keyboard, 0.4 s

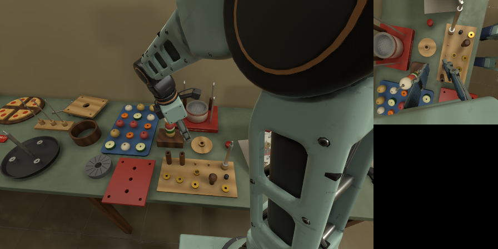R -6 464 407, 27 96 11, 34 2 -94, 44. Base. Head 4 46. Camera 637, 0 72 69, 100 0 0

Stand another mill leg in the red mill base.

> a12 f40 s27 k1 e6 j1
